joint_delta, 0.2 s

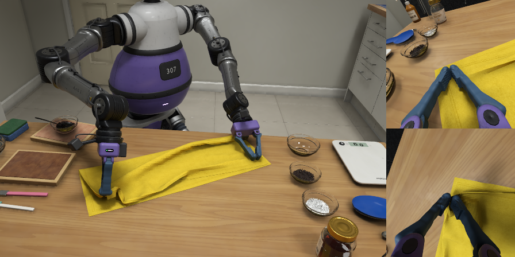R joints 86 55 -91 62 64 -68 -55, 649 -577 803, 36 -37 -86, -84 28 -47, 2. L joints 78 -21 -116 17 -126 13 57, 770 -126 768, 82 -39 -42, -44 -90 -1, 0. Torso joints 82. Camera 1231 -802 1356, -64 56 -53, 65 76 2

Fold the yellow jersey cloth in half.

R507470479488504502522503 L496497502492513498483500
